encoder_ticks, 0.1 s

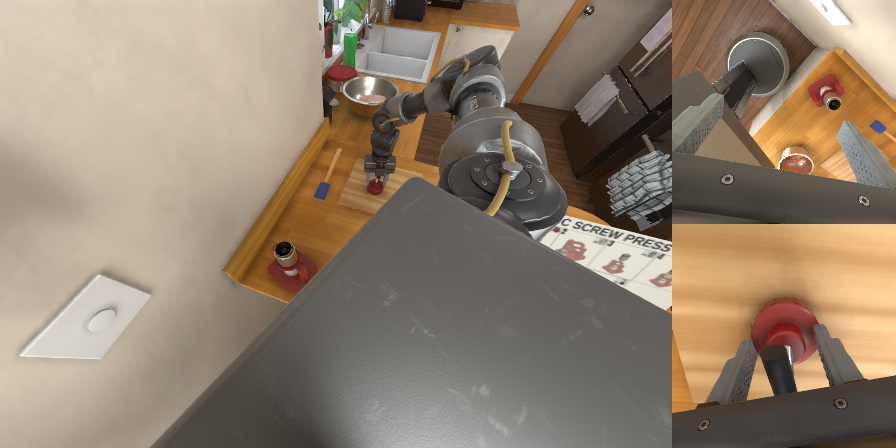R joints 82 71 -124 79 -50 5 -28, 391 -631 960, -1 0 -100, -79 -61 1, 56. L joints 160 17 -102 116 -61 63 -113, 309 88 1511, 0 0 -100, 74 -67 0, 110. Torso joints 945. Base. Head -49 57. Camera 96 -53 1627, 36 -41 -84, -75 -66 0
2984,2861,642,2944,1483,2104,1731,56,3868,2240,891,3368,1351,2768,765,110,945,0,0,2048,1494,2699

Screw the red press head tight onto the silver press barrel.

2983,2862,642,2944,1484,2104,1731,56,3868,2239,891,3368,1351,2768,765,110,945,0,0,2048,1495,2698
